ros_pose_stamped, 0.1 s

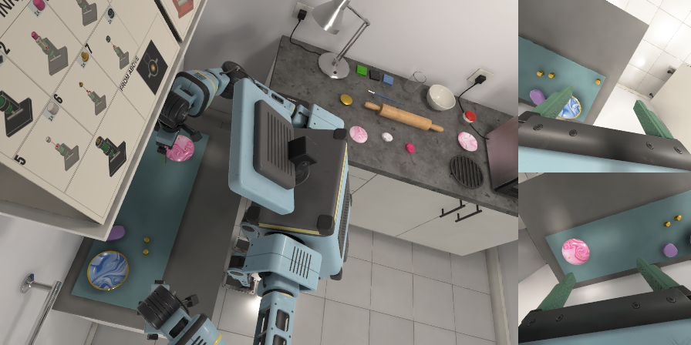R 498 -12 256, 0 0 -100, 0 100 0, 110. L 360 451 189, 7 -4 -100, -26 96 -5, 110. Camera 313 527 1250, -10 -48 -87, -94 -25 24
right_pose: {position: {x: 0.4982, y: -0.0119, z: 0.2560}, orientation: {x: 0.000, y: 1.000, z: 0.000, w: 0.001}}
right_gripper: {position: 0.1100}
left_pose: {position: {x: 0.3601, y: 0.4505, z: 0.1888}, orientation: {x: -0.132, y: 0.990, z: -0.023, w: 0.032}}
left_gripper: {position: 0.1100}

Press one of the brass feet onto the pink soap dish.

right_pose: {position: {x: 0.4983, y: -0.0117, z: 0.2561}, orientation: {x: 0.000, y: 1.000, z: 0.000, w: 0.000}}
left_pose: {position: {x: 0.3575, y: 0.4614, z: 0.1728}, orientation: {x: -0.137, y: 0.990, z: -0.032, w: 0.029}}
